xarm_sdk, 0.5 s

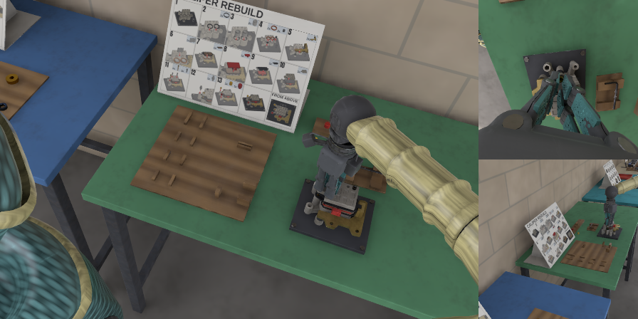R 663 -305 104, 0 0 -100, 97 -25 0, 9. Base. Camera -6 -359 971, 57 24 -78, 46 -88 7
arm.set_servo_cartesian([662.9, -304.5, 103.8, 179.8, 0.2, 75.3])
arm.set_gripper_position(66)
base.move(0.0, 0.0, 0.0)

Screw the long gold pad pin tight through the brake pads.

arm.set_servo_cartesian([656.7, -302.2, 104.4, 179.7, 0.1, 51.9])
arm.set_gripper_position(0)
